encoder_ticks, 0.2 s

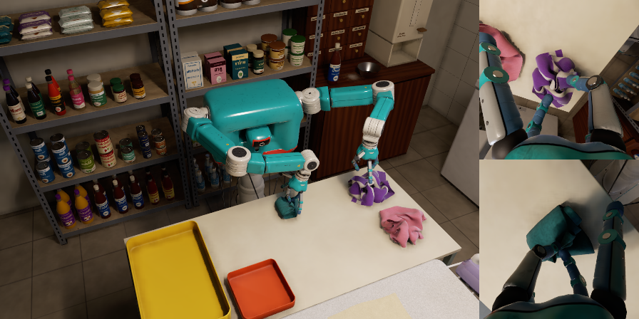R joints 93 0 -79 70 86 -101 -7, 384 61 57, 3 -31 -95, -9 95 -31, 1, tips 0 -5 124, 85 0 118, 0 9 124, -76 0 122. L joints 80 87 -66 112 -77 91 -61, 413 371 181, 0 0 -100, -25 -97 0, 34, tips 0 24 123, 97 0 108, 0 -23 123, -95 0 110. Torso joints 404. Base. Camera 1488 -460 1307, -74 20 -64, 28 96 -2
3109,2051,1146,2849,3025,900,1963,1,0,-5,124,85,0,118,0,9,124,-76,0,122,2955,3033,1294,3326,1174,3083,1359,34,0,24,123,97,0,108,0,-23,123,-95,0,110,404,0,0,2048

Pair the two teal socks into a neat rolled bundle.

3109,2033,1143,2823,3020,905,1956,0,0,15,110,85,0,118,0,-18,105,-75,0,122,2955,3033,1294,3326,1174,3083,1359,34,0,24,123,97,0,108,0,-24,123,-97,0,108,404,0,0,2048
